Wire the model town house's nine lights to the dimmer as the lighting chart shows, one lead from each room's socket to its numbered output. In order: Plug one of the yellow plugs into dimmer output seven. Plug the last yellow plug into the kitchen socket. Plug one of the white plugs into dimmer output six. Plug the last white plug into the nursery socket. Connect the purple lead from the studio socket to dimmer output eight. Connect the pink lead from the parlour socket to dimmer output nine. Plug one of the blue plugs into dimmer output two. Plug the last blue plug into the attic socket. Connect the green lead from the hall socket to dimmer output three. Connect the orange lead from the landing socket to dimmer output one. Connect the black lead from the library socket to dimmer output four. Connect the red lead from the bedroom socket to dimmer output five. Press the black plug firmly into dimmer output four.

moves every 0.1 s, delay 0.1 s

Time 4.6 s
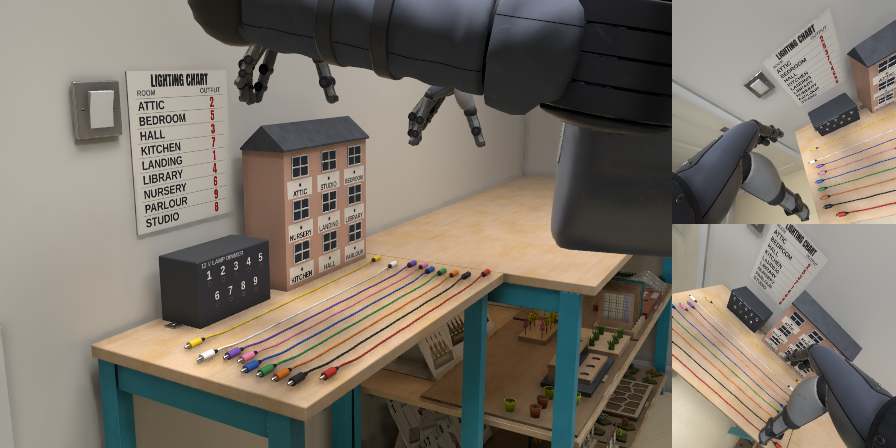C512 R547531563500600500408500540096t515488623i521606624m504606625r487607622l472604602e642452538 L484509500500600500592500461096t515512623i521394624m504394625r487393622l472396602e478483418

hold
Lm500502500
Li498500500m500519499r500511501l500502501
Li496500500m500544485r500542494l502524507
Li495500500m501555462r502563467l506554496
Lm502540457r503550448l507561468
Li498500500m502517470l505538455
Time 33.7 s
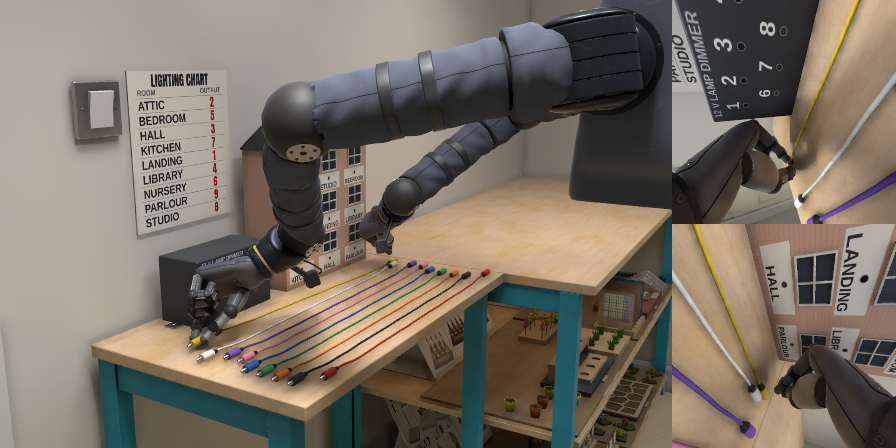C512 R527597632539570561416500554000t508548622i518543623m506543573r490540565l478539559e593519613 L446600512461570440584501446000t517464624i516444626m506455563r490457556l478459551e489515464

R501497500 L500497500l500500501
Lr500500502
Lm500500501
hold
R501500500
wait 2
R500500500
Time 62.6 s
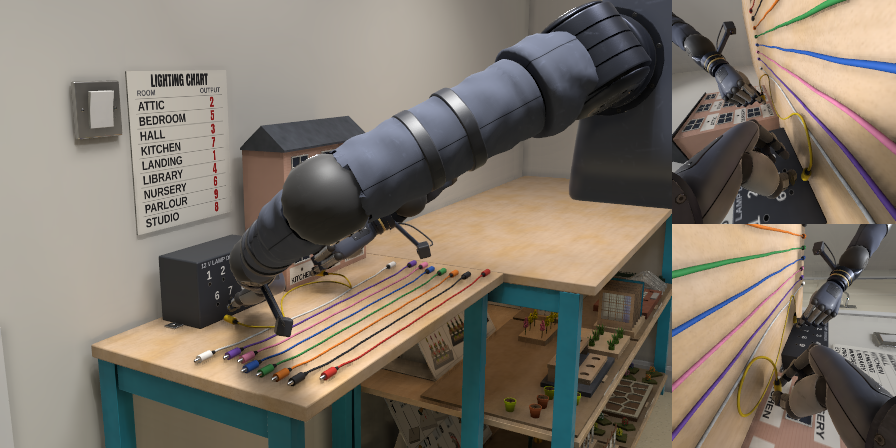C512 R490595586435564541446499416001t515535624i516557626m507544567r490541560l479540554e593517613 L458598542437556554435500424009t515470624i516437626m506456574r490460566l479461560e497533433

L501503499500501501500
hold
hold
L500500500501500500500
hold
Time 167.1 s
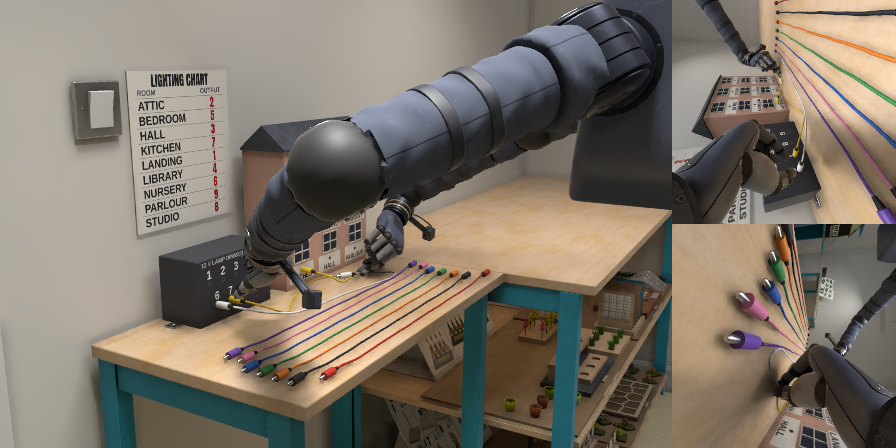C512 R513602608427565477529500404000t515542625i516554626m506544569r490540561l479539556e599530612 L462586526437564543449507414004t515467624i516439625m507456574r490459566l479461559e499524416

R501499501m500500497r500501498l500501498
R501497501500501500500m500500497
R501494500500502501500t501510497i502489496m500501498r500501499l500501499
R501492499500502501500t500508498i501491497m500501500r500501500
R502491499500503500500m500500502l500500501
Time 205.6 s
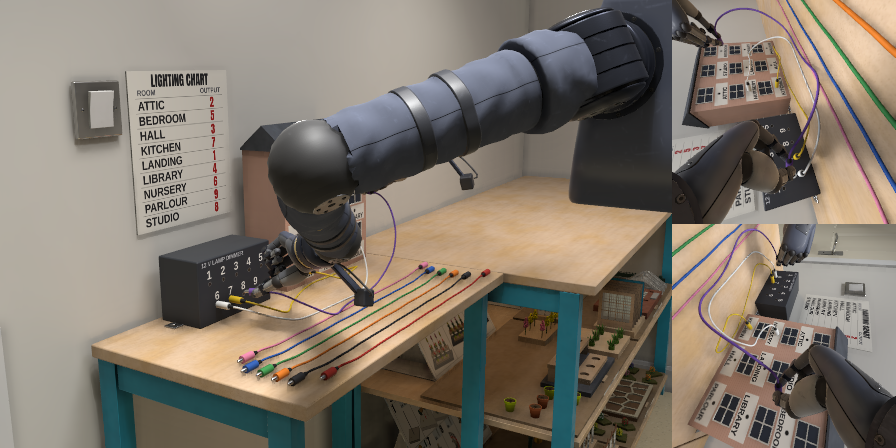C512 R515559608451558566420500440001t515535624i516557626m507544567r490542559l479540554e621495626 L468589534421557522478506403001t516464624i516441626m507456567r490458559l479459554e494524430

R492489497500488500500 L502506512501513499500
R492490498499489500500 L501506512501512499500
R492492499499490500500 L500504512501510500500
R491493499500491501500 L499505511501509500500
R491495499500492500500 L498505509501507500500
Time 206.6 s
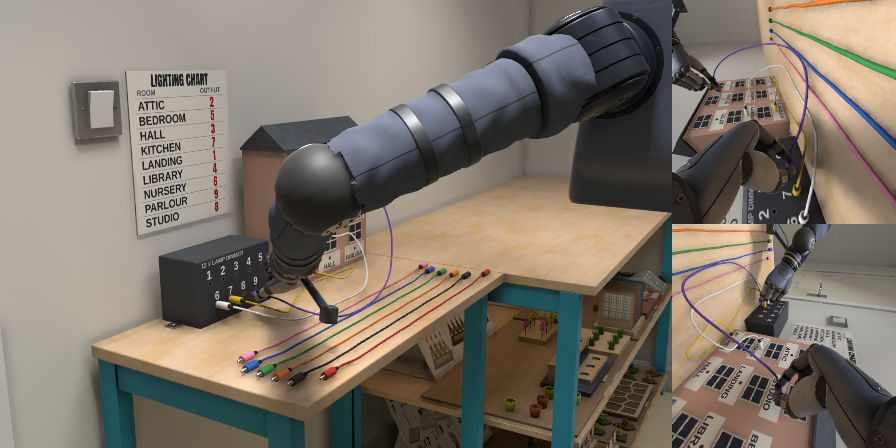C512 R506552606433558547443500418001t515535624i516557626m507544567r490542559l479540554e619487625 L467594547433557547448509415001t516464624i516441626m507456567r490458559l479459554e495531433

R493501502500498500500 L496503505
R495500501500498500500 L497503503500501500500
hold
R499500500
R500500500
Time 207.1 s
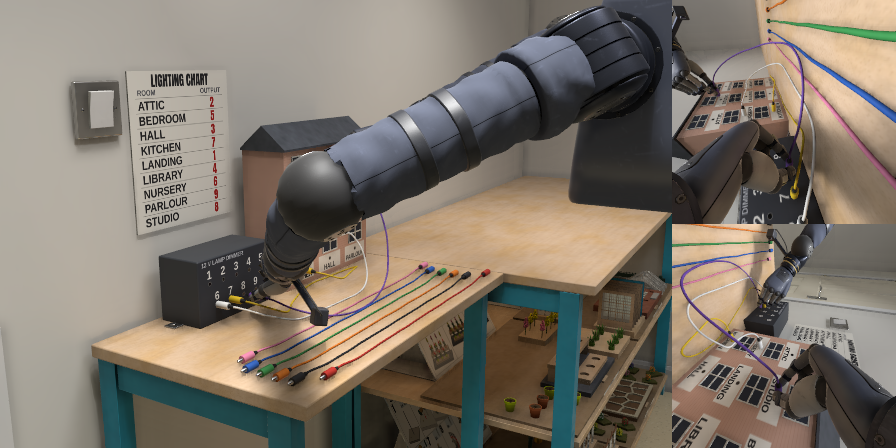C512 R503553607432558545445500417001t515535624i516557626m507544567r490542559l479540554e616487624 L465596549434557549446509416001t516464624i516441626m507456567r490458559l479459554e495533436

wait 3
R500500502 L498500501
R499500503 L497501501
R499500503 L498501501
R499500502 L498501501
L499500501
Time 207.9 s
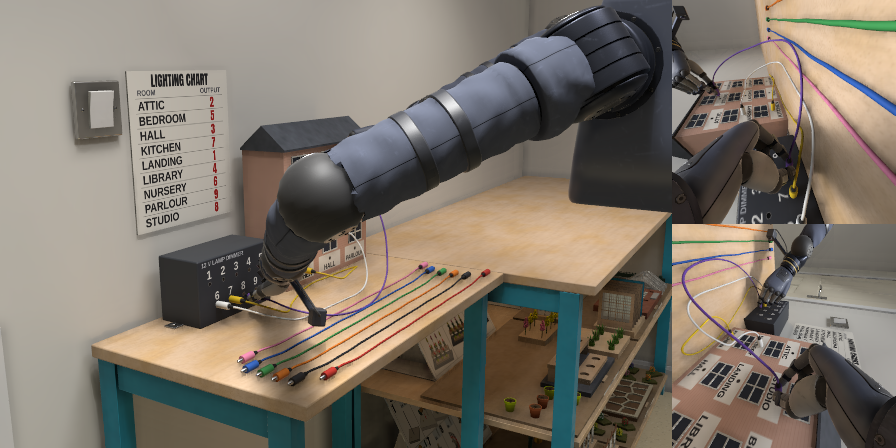C512 R502553608432558545445500416001t515535624i516557626m507544567r490542559l479540554e616487624 L464596549434557549446509416000t516464624i516441626m507456567r490458559l479459554e495534436

hold
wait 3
Rt500507498i501493498 L500499500t500494498i500506498
Rt500508498i501492498m500500499 Li500507498
R499500500l500501499 L500499500m500500499l500500499
R498500500r500501499 Li501507498r500500499
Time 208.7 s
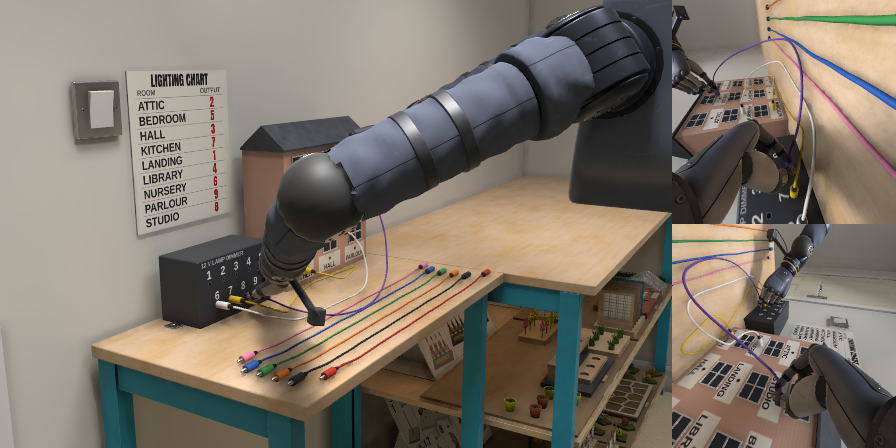C512 R502553608432558545445500417001t515535624i516557626m507544567r490542559l479540554e616487624 L464596549434557549446509416000t516464624i516442625m507456567r490458559l479459554e495533436

R498500500t501508498m500500499 L499499500t501493498
R499501501 L498500501
L498500501
R499500501 L498500501
R498499501 L498499501
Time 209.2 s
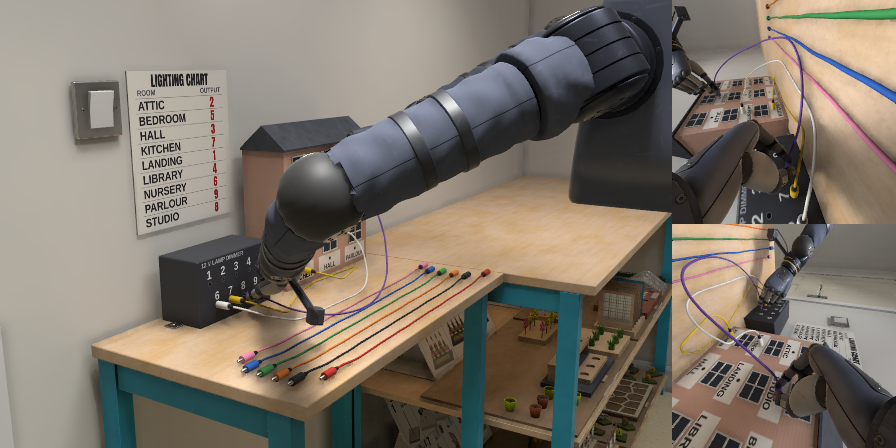C512 R501553609432558545445500416000t515535624i516557626m507544565r490542558l479541553e615487624 L464596550434557549446509417000t516464624i516442626m507456566r490458558l479459553e495533437

R497499501t501509498i501491497 L498499501
R497500502t501510497i502490496m500501499r499500499l500500499 L497500501
R497501503t501512496i502488496m500501498r499500498 L497500502i501507498m500500499
R497501504t501514495i502487495 L497500502t500491497i502509497m500500498r500499499l500500499
Rt501515495i502486495r500501499l500501499 L497501502t500489497i502510497r500499498l500499499
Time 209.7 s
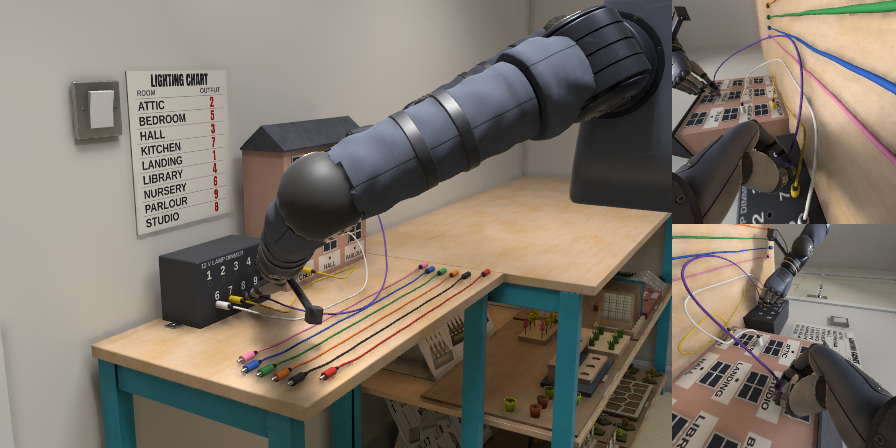C512 R501553609432558545445500416001t515535625i516556626m507545564r490542557l478541552e614487624 L463595550434557549446509417000t516464624i516442625m507456565r490458558l478459553e495533437

R497500503t501516495i503484494m500500499r500501499 Lt500488496i502512496l500499499
L497501501t500487496i502513495m500499499
Lt500486495i502515494l500500499
R498501503
Rt501518493i502482492 Lt500483494i502517494
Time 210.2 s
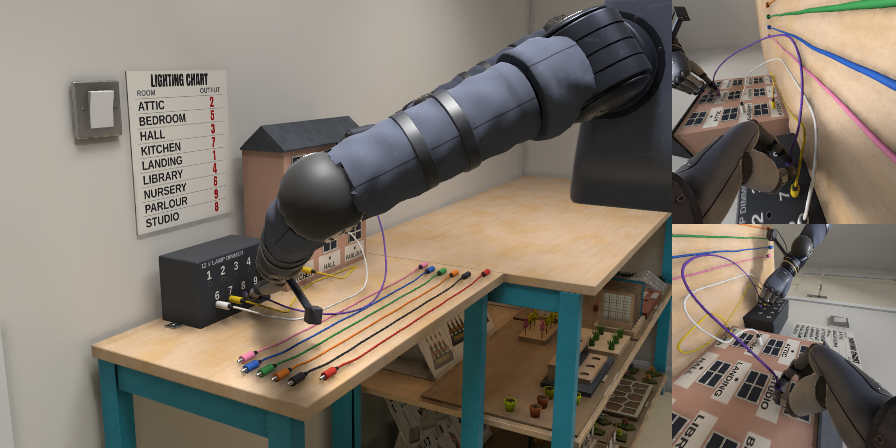C512 R500553609432558545445500416000t515536624i517557626m507545563r490543556l478542551e614487623 L463595550434557549446509417000t516463624i517443625m507455563r490457556l478458551e495534438

Rt502520492i503480491 Lt501481493i503518493
R497501503
L496500501i504519492
R497501503
R496500503 L496500502
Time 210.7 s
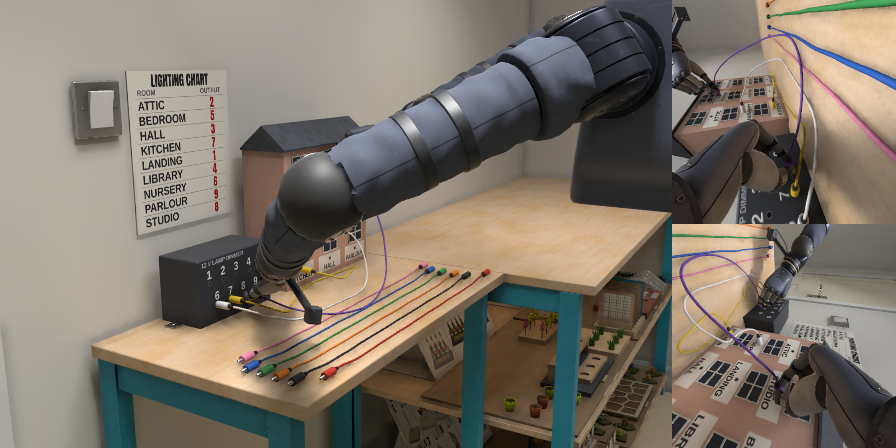C512 R500553609432558545445500416000t516536624i516556625m507545563r490543556l478542551e614487623 L463595550434557549446509417000t516463624i517442626m507455563r490457556l478458551e495534438

R496500504 L497501503
hold
hold
R499501502t500515495i502485495 L499501501t501486495i497516493
R501501500t500505498i501495498 L501501500t501495498i499505498
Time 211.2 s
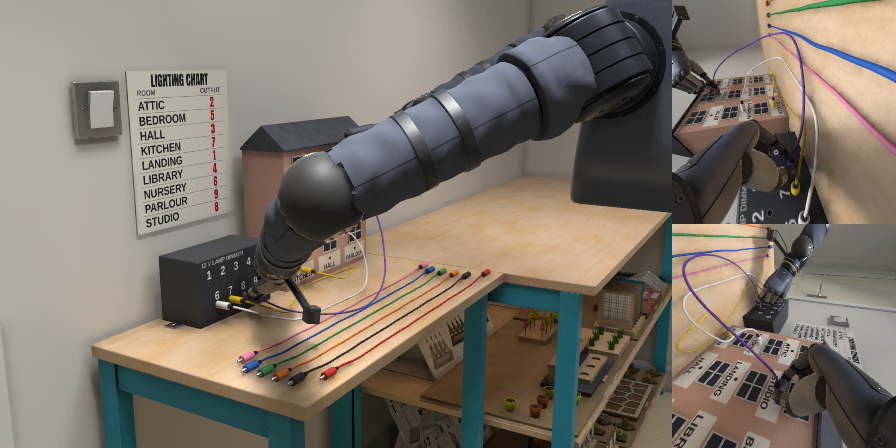C512 R500553609432558545445500416000t516536624i516556625m507545563r490543556l478542551e614487623 L462595550434557549446509416000t516463624i522443626m507455563r490457556l478458551e495534438

R502502499t500499500i500501500 L501501500t501501500i501499500
R502502499t501498500i500502500 L501501499t501502500i503498500
R502502499t501497500i500503500 L501502499t501503500i502498500
R502502499 L501502499
R501502500 L501502499i500499500m500500501r500500501l500500501
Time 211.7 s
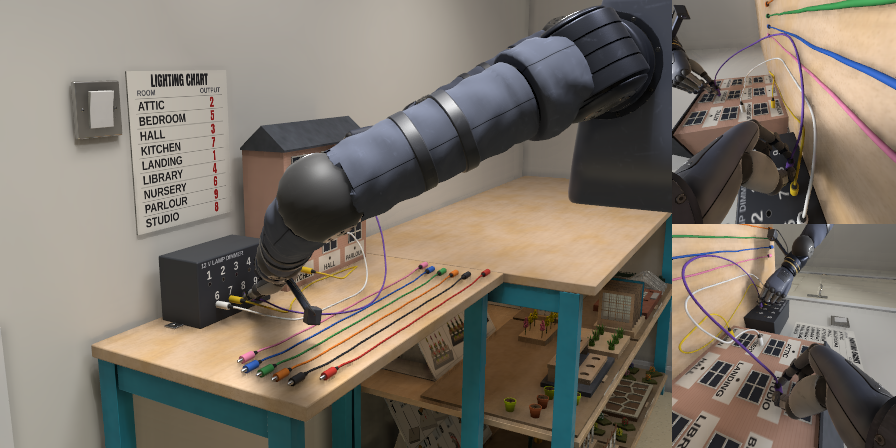C512 R501553609432558545445500417004t516533624i516559626m507545563r490543556l478542551e615488624 L462596550434557549446509416003t516466624i522440626m507455563r490457556l478458551e495534437

Rm500500502r500499501l500499501 L500502500t500501500i498499500m500501503r500501502l500501502
Rt499500500m500501504r500500503l500500503 Lt499501500i496499500m500501506r500503504l500501503
Ri499501500m500499506r500500504l501498504 Li497499500l500500503
Rr500499503l500499503 Li498499500m500501504r500501503
Rm500500502r500497504l501498504 Ll501500502
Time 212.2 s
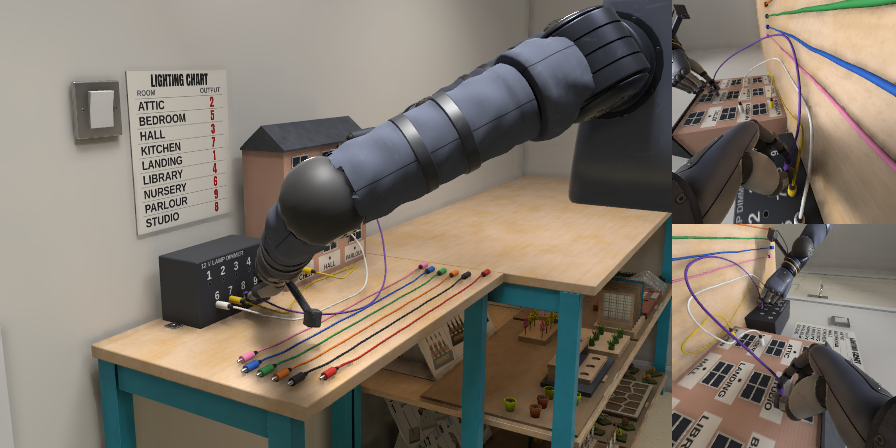C512 R501554609432558545445500417006t516532624i516561626m507545567r490543559l478541554e615488624 L462597550434557549446509416005t516467624i519439626m507456568r490460560l478459554e496535437

Rt500504500i501495500m499499506r500498506l501499505 Lt499497501i497504500m499501505r500500506l501502505
Rt500505500i501494500l501499504 L501500499i498505500m499500504r500500505
Ri501494500 L502499499t500495500i499506500
Rt499501500i500497499m500500501 Lt501494499i500501499
R500500500t500505498i501493497m500500499r500500499l500500499 Li501506498
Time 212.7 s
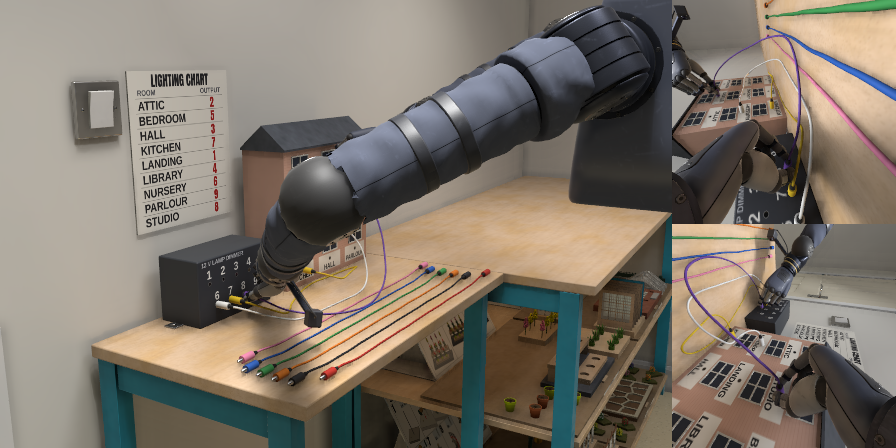C512 R501554609432558545445500416002t515535625i516559626m506543574r490540566l479539560e615488624 L463596550434557549446509416002t515465625i516441626m506457574r490460566l478461559e496534437

Rt501510497i502489496m500500497r500500497l500500497 Lt501491497i501510496m500500498r500500498l500500498
Rt501512496i502489496l501500497 Lt501489496i502514495m500500497r500500497l501500497
Ri502489496m500500497r500500497 Li502513496m500500497r500500497
Rm500500497r500500497l501501498 Lm500500497r500500497l501499497
Rm500500497l500500498 Lm500500497r500500497
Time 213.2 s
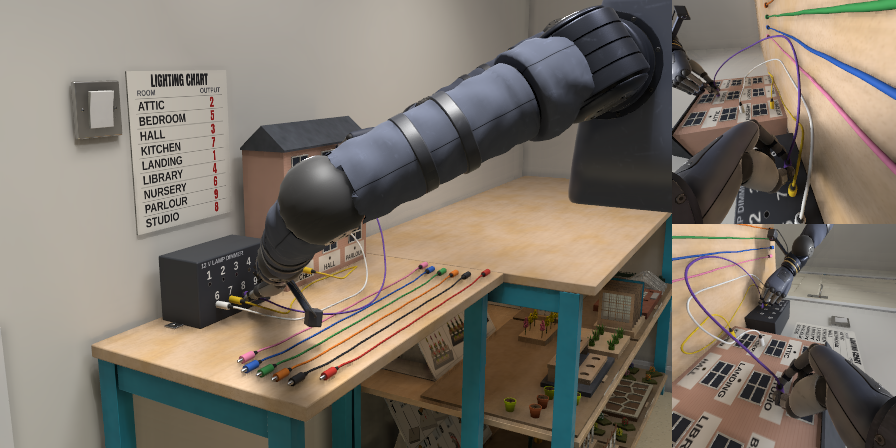C512 R501554609432558545445500417000t515535624i516557626m506543571r490540563l479539557e615488624 L463596550434557549446509416000t514464624i516442626m506456572r490460563l479461557e496534437

Rm500500497r500500497l500500498 Lt502488496m500500497r500500497l500500498
Rm500500497l500500498 Lm500500497r500500497l500500498
Rt501509497i501491497m500500497r500501497l500501498
Rt501507498i501493498m500500497l500501498 Lt502486496i502514495m500500497r500499498l500499498
Rt501509497i501491497m500500497 Lt503480492i504521491m500500497r500499498
R499499500i501490497m500501498r500501499l500501499 L500499500t503478492i504522491l500499498
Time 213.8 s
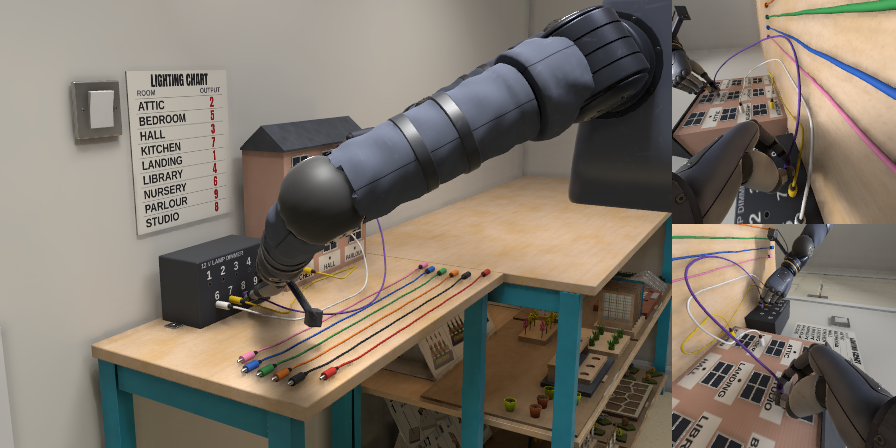C512 R501554609432558545445500417000t515535624i517557626m506544566r490541558l479540553e615488624 L463596550434557549446509416000t515464624i516442626m506456567r490460559l479460553e496534437

R499498500t501510497m500501498r500501499l500501499 L499499501t503478491m500499497r500499499
R499498500r500501499 L499498502r499499499l500499499
R498499501r500501499 L498499501
R498500502 L498500501
R498500502t501511497i502489496 L498500502i503522490r500499499
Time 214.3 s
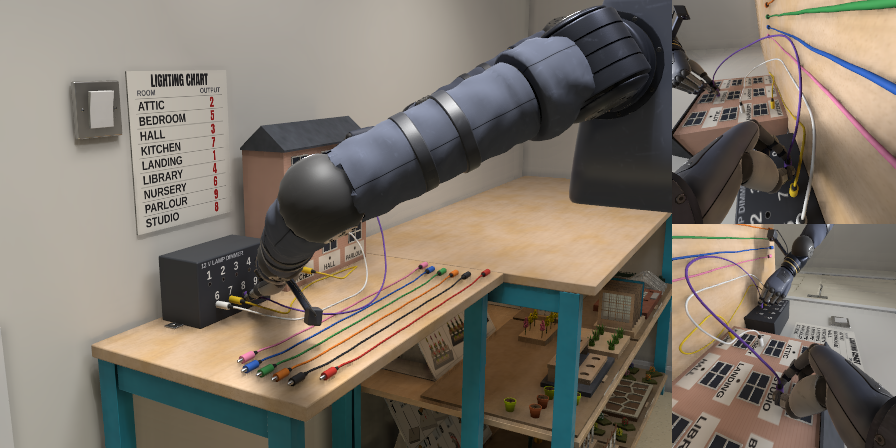C512 R501554608432558545445500416001t516535624i516557626m506545563r490542557l478541551e614488624 L463596550434557549446509416000t515463624i517443626m506455563r490458557l478458551e495534437

R497500503t501513496i502486495 L497501502
Rt501516495i502484494 L496500502
R497500503t501518494i502483493 L496500502
Rt501520493i503481492 L496500502
Rt501521492i504479491
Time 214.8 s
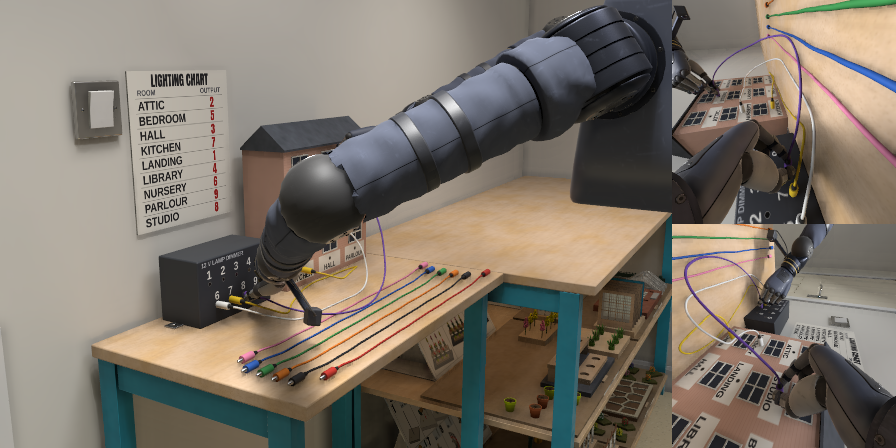C512 R501554608432558545445500416000t516536624i516557626m506545563r490542556l478541551e614488623 L463596550434557549446509417000t515463624i517443626m506455563r490457556l478458551e495534438

hold
hold
R496500503t502526489i505474488 L495499503t503473488i504527487
R496500504t502527488i505473487 Lt503472488i505528486
R496501504 L494499503
R495501504 Li505528486
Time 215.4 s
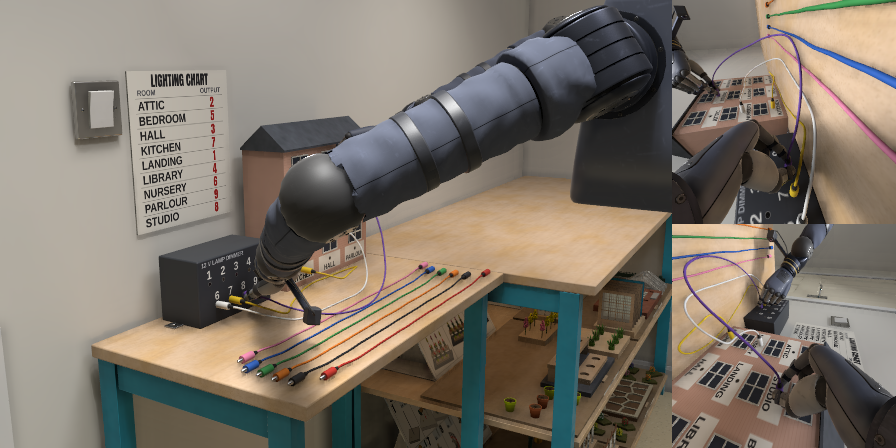C512 R500553608432558545445500416000t517536624i516557626m506545563r490542556l478541551e614488623 L462596550434557549446509417000t516463624i517443626m506455563r490457556l478458551e495534438

R494501505 L493500504
R494501505 L492500504
R494501506 L492500504
R493501506 L491499504
R492501506 L491500504
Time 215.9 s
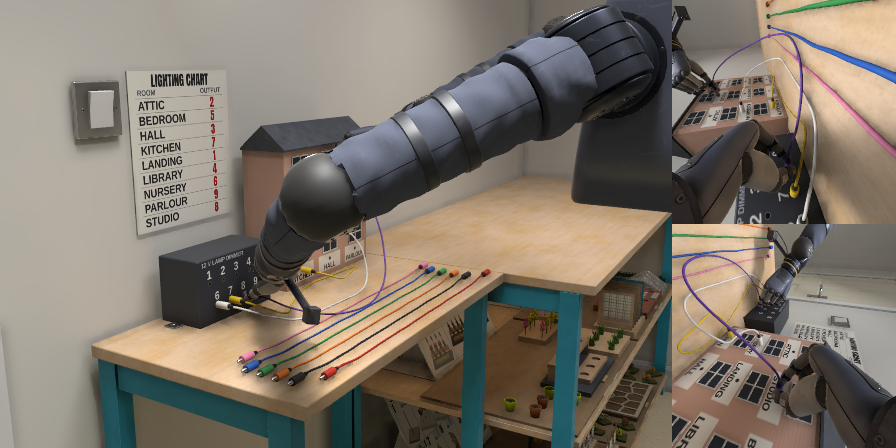C512 R500553609432558544445500416000t517537624i517557626m506545563r490542556l478541551e613488623 L462596551434557549445509417000t517463624i516443626m506455563r490457556l478458551e495534439

R492500506 L491500504
hold
Lt500472487
hold
hold
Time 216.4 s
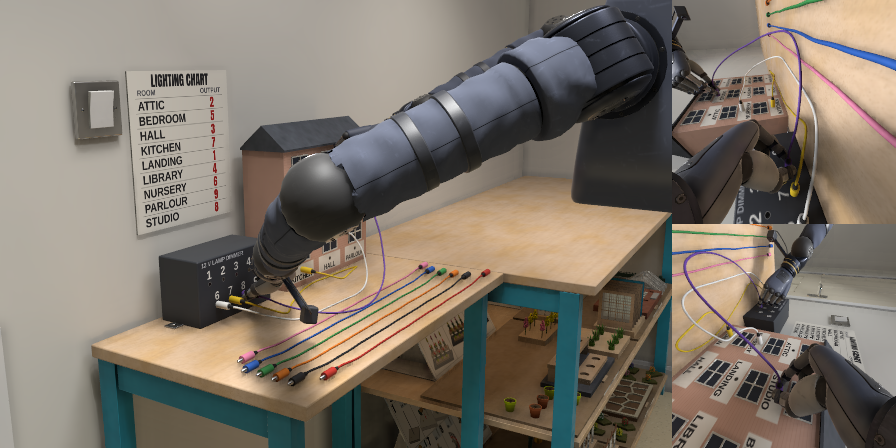C512 R499553609432558545445500416000t518537624i517557626m506545563r490542556l478541551e612487623 L461596551435557549445509417000t517463624i516443626m506455563r490457556l478458551e495534439

R496501504t499523490i504475488 L494500502t499475489i504525488
R497501503t498521491i503477489 L496500501t499477491i504523490
R499500502t498520492i503479490 L497500501t498479492i503522491
R501500502t499519493i503480492 L499500500t498480492i502521491
R501500500t500518493i501481492 L501500499
R501500499t500515495i499484494r500501499 L502501499t499481493i499520491
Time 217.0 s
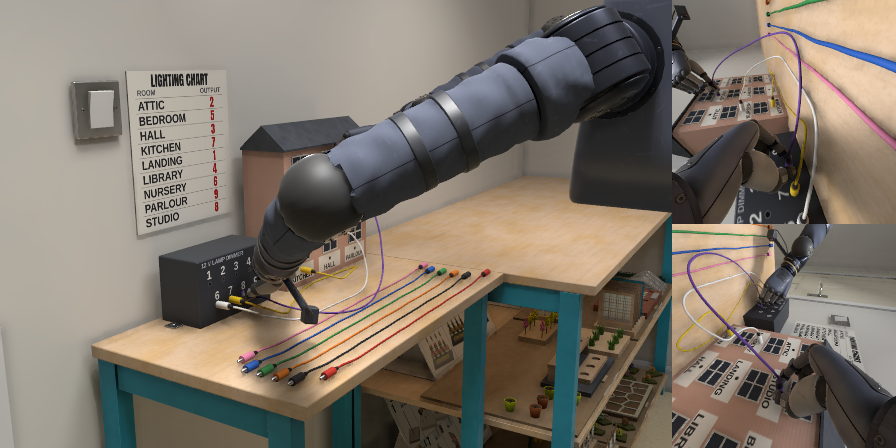C512 R500553610432558545445500416000t516536624i520556626m506545563r490542556l478541551e613487623 L461596551434557549446509416000t516463624i520443626m506455563r490457556l478458551e495534439

R501500498t501516494i498483492 L503499500t504483494i495515493
Rt502517494i500482492 Lt507484495
Lt509483494i498513494
R501499500i503483493 Lt509483494
L500496500t503484494i501513494
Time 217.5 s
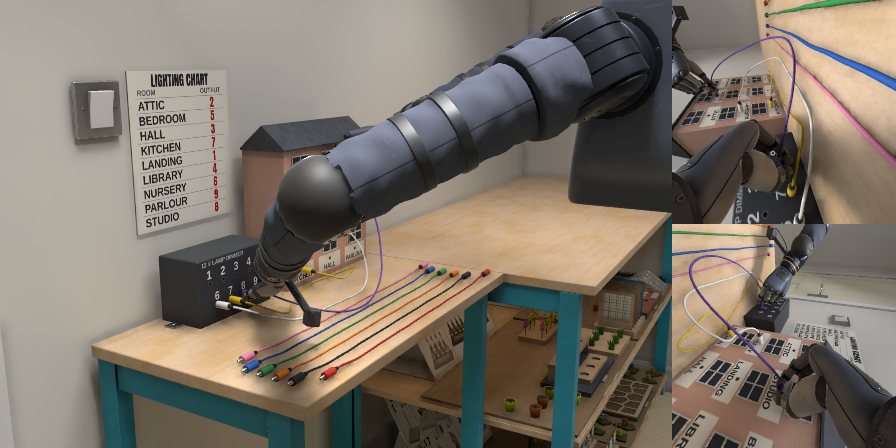C512 R500553609432558545445500417000t515536624i518557626m506545563r490543556l478541551e614487623 L462597550434557549446509416000t514461624i518448624m506455563r490457556l478458551e495534438

hold
Rt503514495i501485494
hold
R502499499t504515495 Li502512495
R502498499 Lt499487495
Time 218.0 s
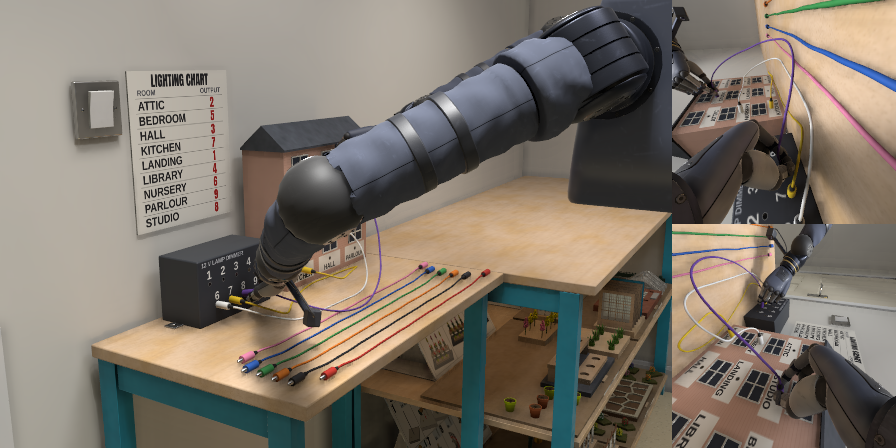C512 R500554609432558545445500417000t515536624i516557626m506545563r490543556l478541551e614487623 L462597551434557549446509417000t518458623i517449624m506455563r490457556l478458551e495534438

R502498499
Rt504517494i503483493
hold
Lt497504501i499500501m500502512r500502510l501503509
L501499499
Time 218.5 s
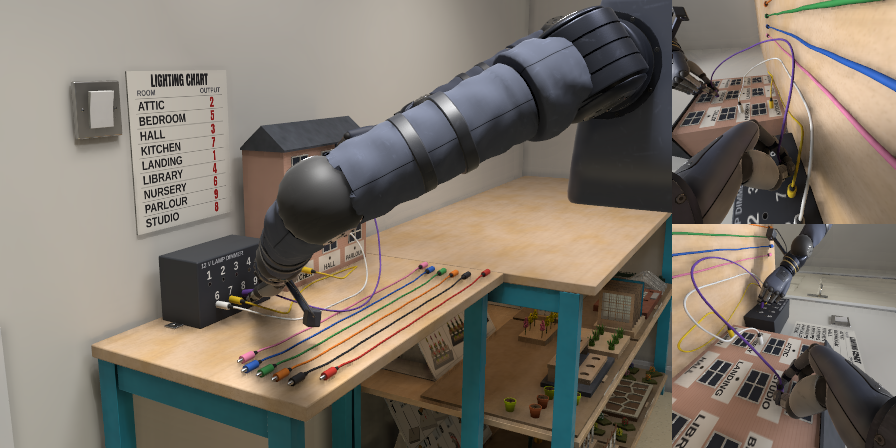C512 R500553609432558545445500416000t515536624i516557625m506545563r490543556l478541551e614487623 L462597551434557549446509417000t518458623i518449624m506455563r490458556l478458551e496534438

Lt497502501
Lt498494498i500504498m500499501r500500501l500500501
Lt500486495i502510495m500500497r500500497l500500498
Lt501482493i503514493
Lt501484494i502512495m500500497r500500497l501500497
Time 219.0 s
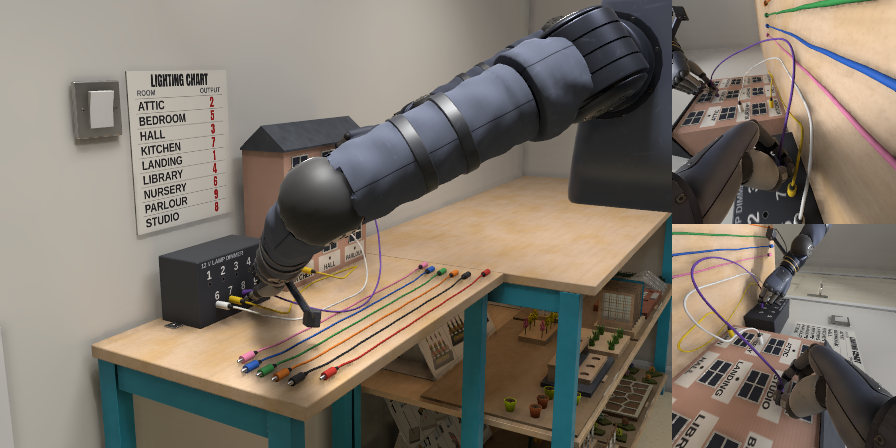C512 R500553609432558545445500416000t515536624i516557625m506545563r490543556l478541551e614487623 L462597550434557549446509416000t516460624i517450624m506457572r490460564l479461558e496535438

Lm500500497r500500497
L501499500i501510495m500500497l501499497
Li502511495m500500497r500500497
Lm500500497l500500498
Lm500500497r500499497l500500498
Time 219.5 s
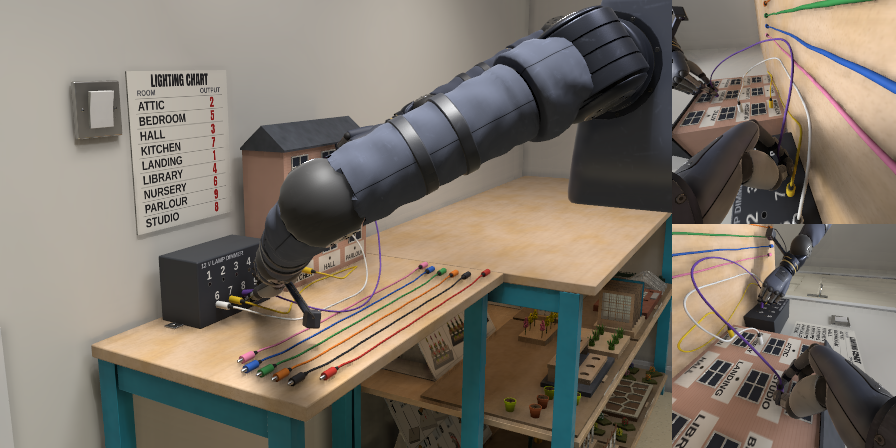C512 R500553609432558545445500416000t515536624i516557625m506545563r490543556l478541551e614487623 L462597550434557549446509416000t517458623i517452623m506457567r490459560l480460554e496535438

Lm500500497l500500498
Rt503514495i502487495
R502499499t502505499i501495499 L500497500t500491496i501506497m500500501r500500501l500500501
R503499498t500499500i500501500 L501496500t499501499i499496500m500500502l500500503
R504499498t500498500i500502500 L501496500t498508501i498488502m500500507r500501506l500501506
R504498498t500497500i499503500 L502496500t498509501i498487502m500500505
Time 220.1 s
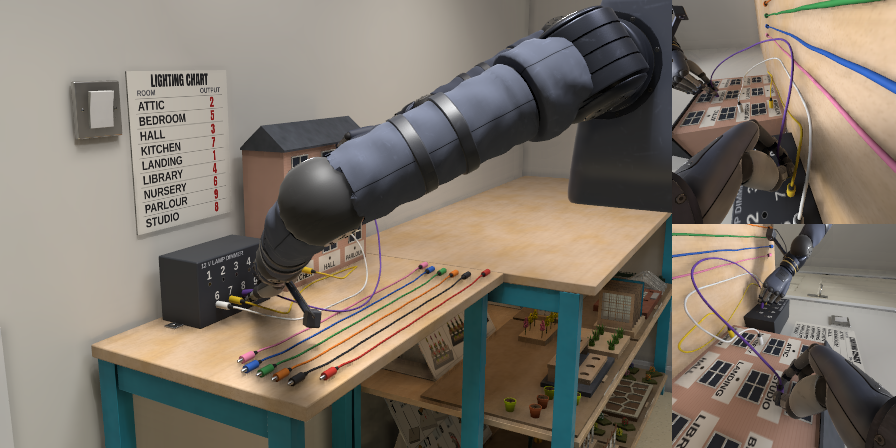C512 R500553609432558545445500417003t515534624i516559626m506545563r490543556l478541551e614487624 L462597550434557549446509416000t516460623i517450623m506457566r490459559l479460554e496535438

R505497498 L503496499t498509501i498487502
R506496497t500499500i500501500 L503498498i499493501m500500502r500500502l500500502
R507494495500501500500i500501500m500500501r500499501l500500501 L505497496t500501500i500498500m500500502r500500502
R508493494500502500500m500499505r500498504 L507494495500498500500i500501500m500500502r500500502
R509492494500503500500m500499504l501498505 L510491494500497500500i500502500m500500502
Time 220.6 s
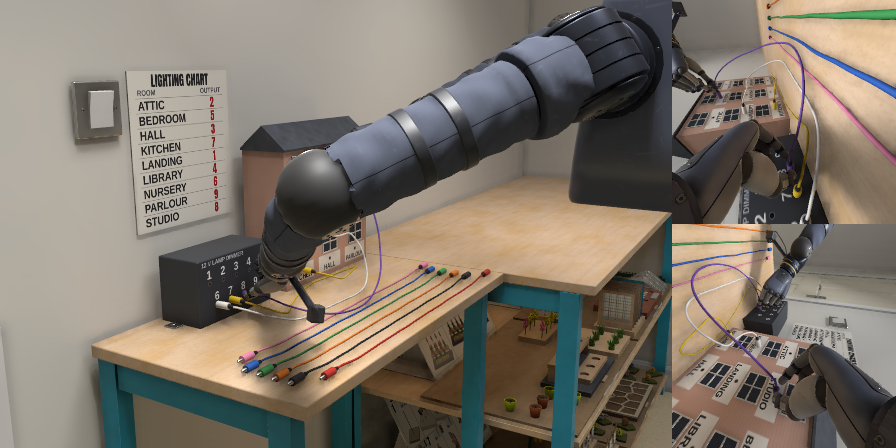C512 R503551607432558546444500417006t515532624i516561626m506545563r490543556l478541552e617486624 L464594550434557549446509416008t515469624i515436626m506457572r490460565l479461559e495533437

R509492495500503500500m500499507r500499506l500499503 L511489494500497499500t500499500r500500501
R507492495500503500500i500500499m500500504l501497504 L510489493500497500500
R505495496500504500500t500499500m500501504r500500502l501498503 L509491493499496500500
R504498497500506500500m500500502r500500502l501499503 L508493492499494500500
R506500499500508500500m500500502 L506494490499492500500
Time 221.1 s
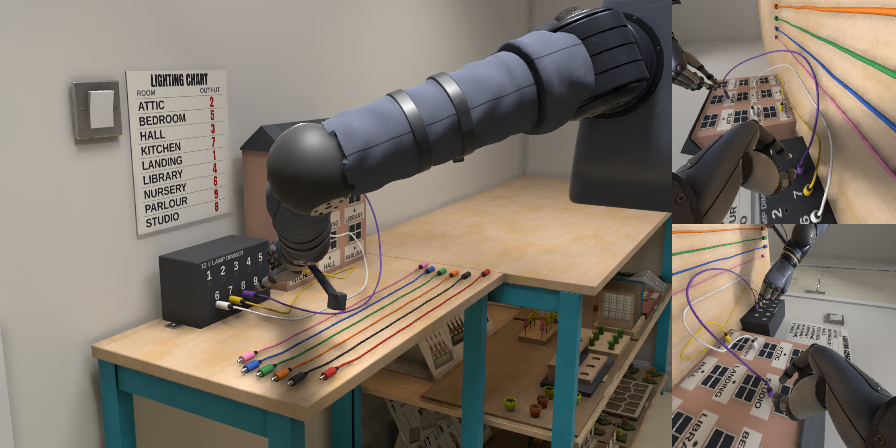C512 R508548605435558550438500421006t515532624i516562625m506544571r490541563l479538557e620483624 L469589546430557543452509412006t515468624i515438626m506457574r490460566l479461559e493526434

R509503501500510500500m500500502r500500502 L505495487499490500500
R511506502500512500500m500500502r500500502l500501501 L504494485500488500500
R512508503500514500500 L503495483500486499500
R513510503500515500500r500499501 L502495483499484499500e500496498
R514511504500516500500 L499496482498483500500
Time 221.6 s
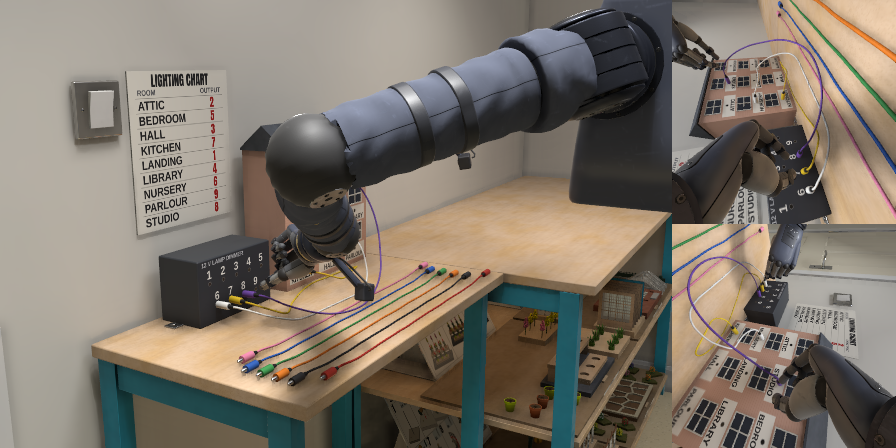C512 R514551606448558563422500437006t515531624i516562625m506543574r490541566l479539559e621487625 L471586537423558526473508404006t515468624i515438626m506457574r490460566l479461559e493523430

R515513505500517500500 L497496481499483500500
R515514505500518500500 L497498480499482500500
R515515504501518500500e487510498 L497498480499482500500
R515515504501518500500 L498499481498483500500e499504505
R515514505500517500500 L498499483498483500500
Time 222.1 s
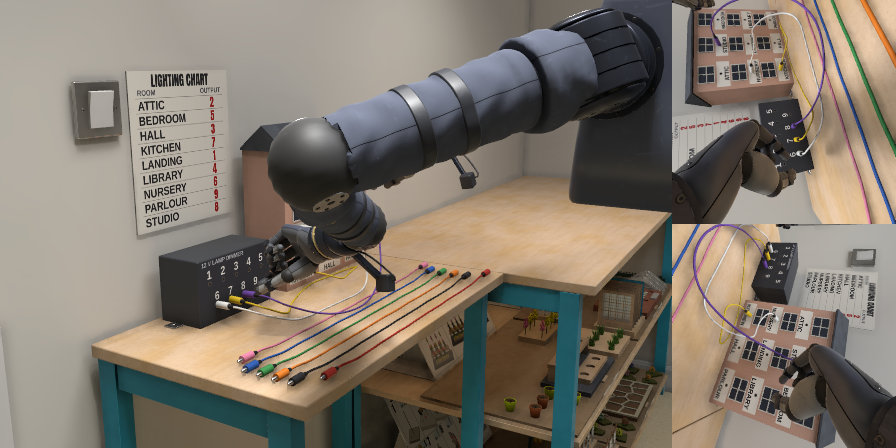C512 R523558609472558577406500466006t515531624i516562625m506543574r490540566l479539559e617494625 L470585525419559498507506400006t515468624i515438626m506457574r490460566l479461559e494524429

R514514505500516500500 L498499486499484500500
R514515505500515499500 L498501487499485500500
R512515504500514499500 L496501488499486500500
R511515504501514500500 L494503489499486500500
R510517504501514500500 L495505489499486500500
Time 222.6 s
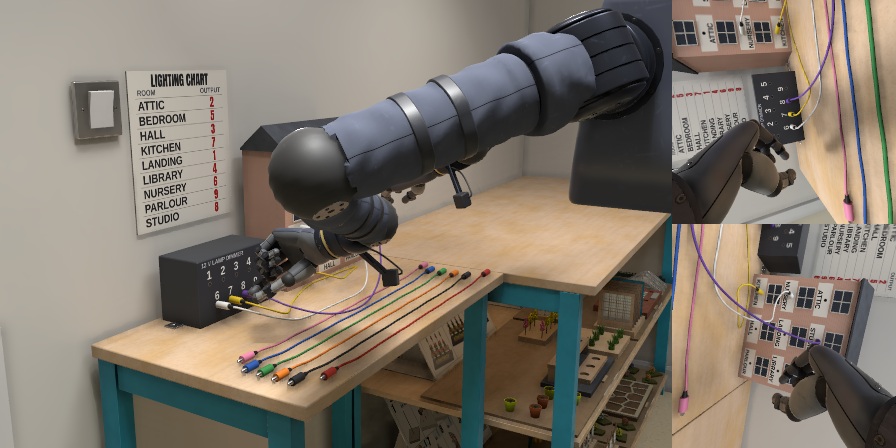C512 R531566612495558581400500495006t515531624i516562625m506543574r490540566l479539559e611500624 L468585516424559474535504406006t515468624i515438626m506457574r490460566l479461559e493527433

R510520504500514500500e485514494 L497506489499485500500e500506512
R509523504500515500500 L498507489499485500500
R508524503500515500500 L498508488499485500500
R507524503500514500500 L498510487499485500500
R507523504500514500500 L497509487499486500500
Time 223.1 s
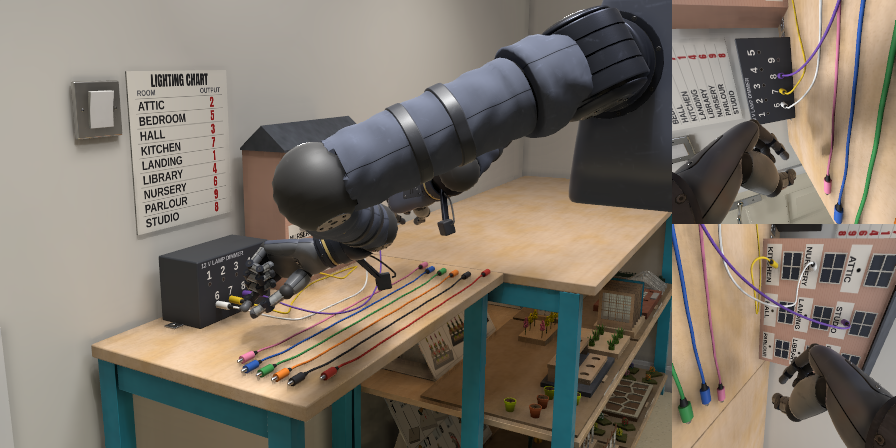C512 R537579614518558579403500523006t515531624i516562625m506543574r490540566l479539559e604510620 L467589509434559453560503420006t515468624i515438626m506457574r490460566l479461559e494531438

R507522504500514500500 L498509488498487500500
R508522504500513499500e489515492 L498508489499487500500
R506520504500512499500 L499508490499488500500e501506509
R505518503501510500500 L499508491499489500500
R504517503500509500500 L499506492500491500500
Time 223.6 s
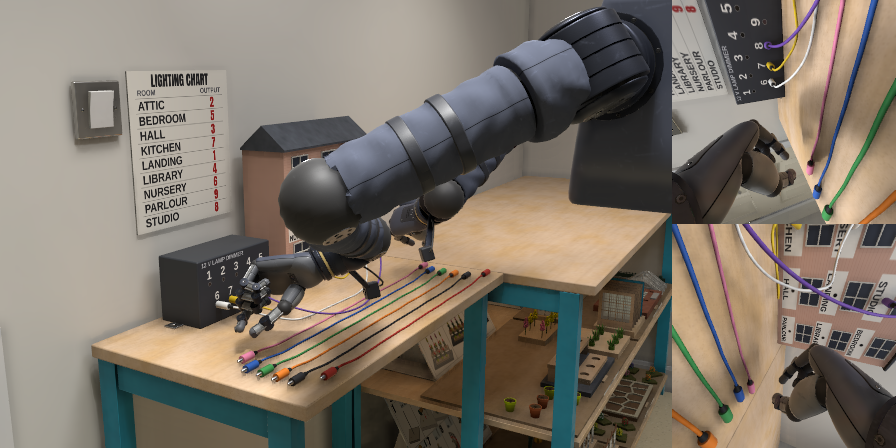C512 R541590616538558573411500546006t515531624i516562625m506543574r490540566l479539559e598519616 L466594502448558437578501437006t515468624i515438626m506457574r490460566l479461559e495536443

R504514503500507500500 L501505493499493500500
R503509503500505501500 L500503495499495500500
R503507502500503500500 L500502498500497500500
L500500499500498500500
hold
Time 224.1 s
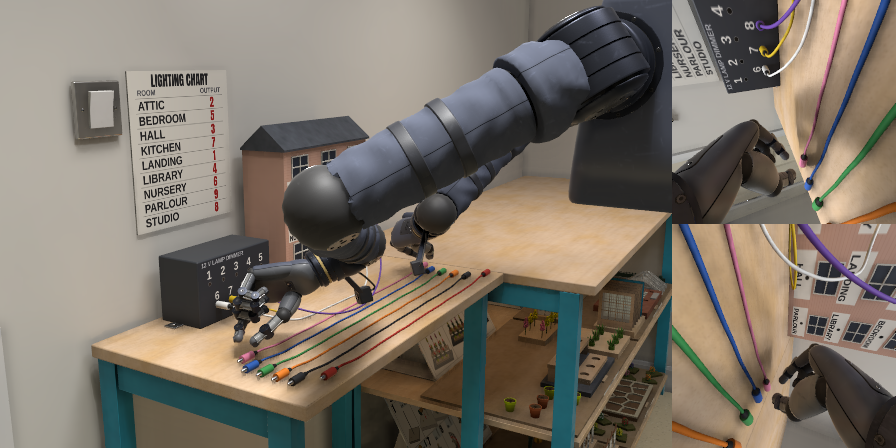C512 R544597618545557568417500555006t515531624i516562625m506543574r490540566l479539559e596525613 L466596499455557431584501446006t515468624i515438626m506457574r490460566l479461559e496538444

hold
hold
hold
R499500500
R499501501
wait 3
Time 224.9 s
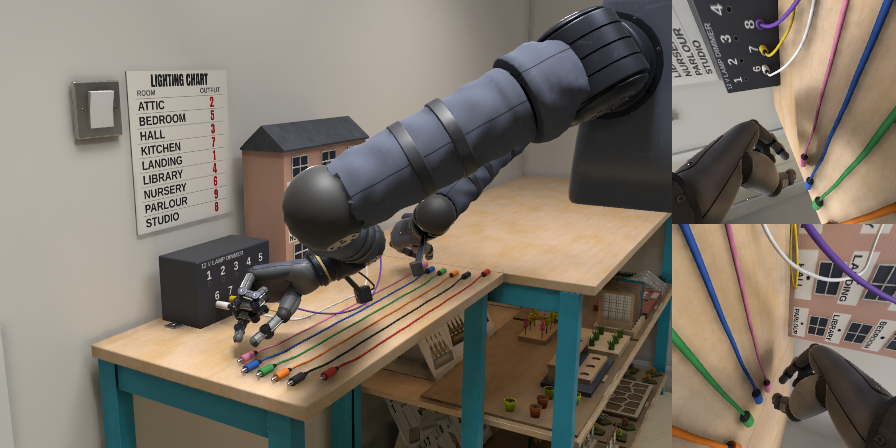C512 R543597618545557568416500555006t515531624i516562625m506543574r490540566l479539559e596525613 L466596499456557431584500446006t515468624i515438626m506457574r490460566l479461559e496538445

R500503501 L501504501
R500506502 L501508502
R500508502 L501510502
R499509502 L501509501
R499507501 L501508500500499500500
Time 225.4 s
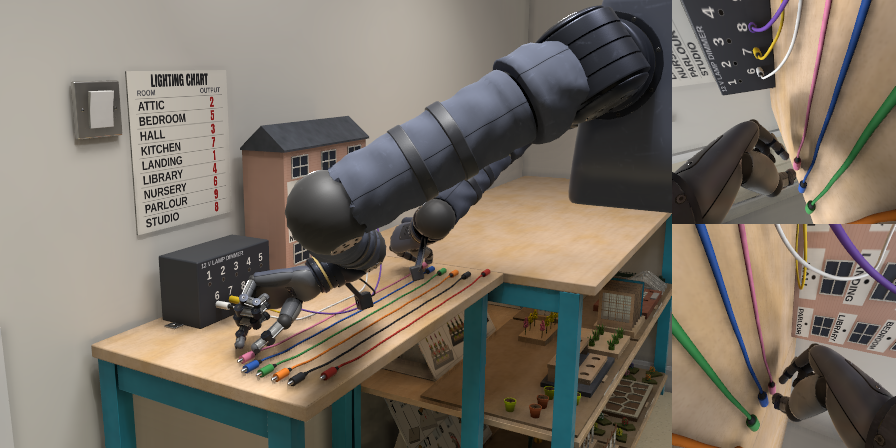C512 R543600619545557568416500555006t515531624i516562625m506543574r490540566l479539559e596526613 L467599499456557431584500446006t515468624i515438626m506457574r490460566l479461559e497539446

R500505500 L500506500
R500504500 L500504500
R499503501 L500502500
R499502501 L500501500
R499501501 L500501500
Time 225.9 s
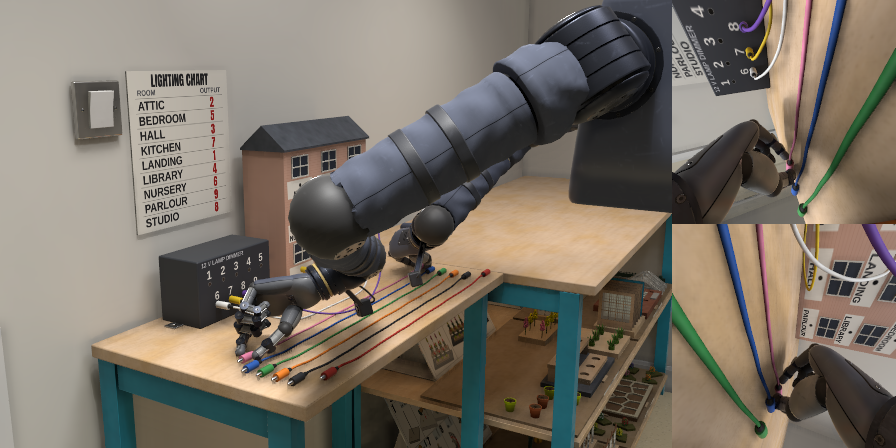C512 R543602619545557568416500555006t515531624i516562625m506543574r490540566l479539559e596528612 L467602499456557431585500447006t515468624i515438626m506457574r490460566l479461559e498541447

hold
hold
Ri500501501
Rt501504499i500498499
Rt501509498i501493498m500500498r500500498l500500498
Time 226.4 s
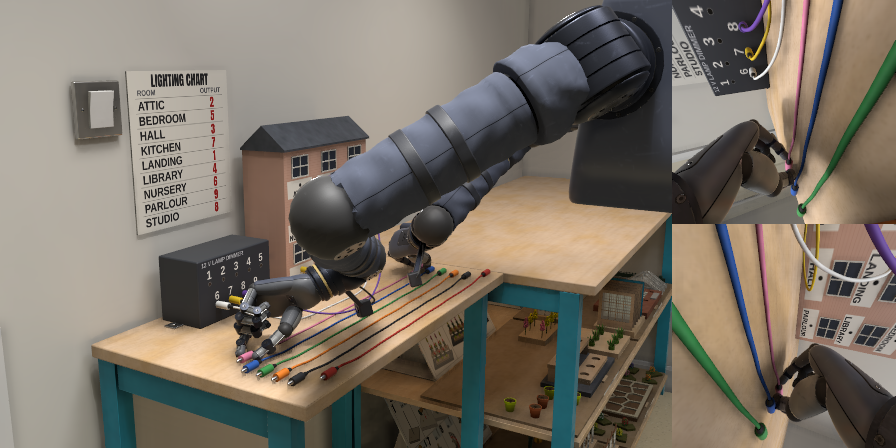C512 R542602619545557568416500555006t515532624i515561625m506543574r490540566l479539559e596528612 L467602499456557431585500447006t515468624i515438626m506457574r490460566l479461559e498541447

Rt500500501i500501500m500500501r499500500l500500501
Rt500497501m500500501r500500501l500500501
Rt500496501i499503501r500500501
Rt500497500i499503501
Rt501498500
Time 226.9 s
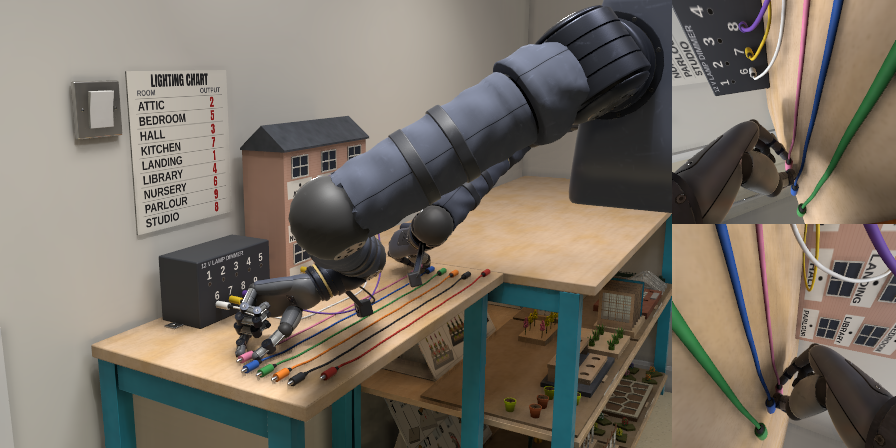C512 R542602619545557568416500555005t515532624i515561625m506543574r490540566l479539560e596528612 L467602499456557431585500447006t515468624i515438626m506457574r490460566l479461559e498541447

Rt501504500i500499501 Lt500497500i500505500
Rt500505500i500496500 L500501500t500496500i501506500
Rt501505500i501495500 L501501500t500496500i501507500
Rt500505500i501493500
Rt500501500i500496500 Lt501496499i501506498r500500499
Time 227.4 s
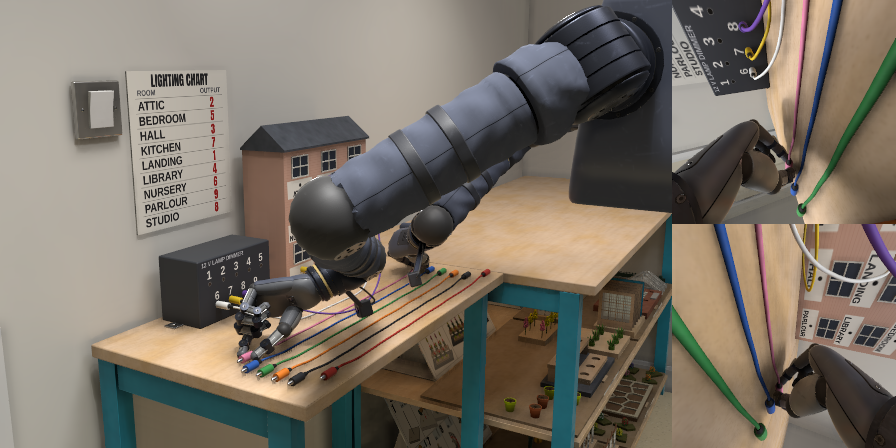C512 R542602619545557569416500555002t515535625i515560626m506543574r490540566l479539560e596528612 L467602499456557431585500447002t515466625i516441627m506457574r490460566l479461559e498541447

Rt500505498i501494497m500500499r500500499l500500499 Lt501493497i501509496m500500497r500500497l501499498
Rt501508497i501492496m500500497r500500497l500500497 Lt501493498
Lt501492498i502510497m500500497r500500497l501500497
Rt501508498i502490498m500500497r500500497l501500497 Lm500500497r500500497l500500498
Rm500500497r500500497l501501498 Lm500500497r500500497l500500498
